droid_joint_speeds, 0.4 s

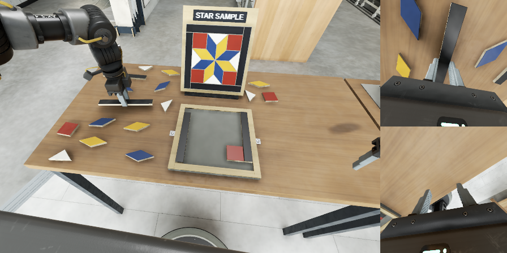R joints 128 70 -127 126 -81 10 -14, 380 -450 86, 0 1 -100, -39 -92 0, 62. L joints 104 35 -118 81 -72 14 55, 594 342 42, 0 0 -100, 99 15 0, 26. Torso joints 680. Base. Head 8 52. Camera 125 11 523, 61 9 -79, 14 -99 0

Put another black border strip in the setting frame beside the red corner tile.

[-0.02, 0.00, -0.01, 0.00, 0.01, -0.02, 0.00, 0.44, 0.11, -0.02, 0.03, 0.22, -0.04, 0.02, 0.19, 0.80, 0.007, 0.000, 0.000, 0.000, 0.00, 0.00]
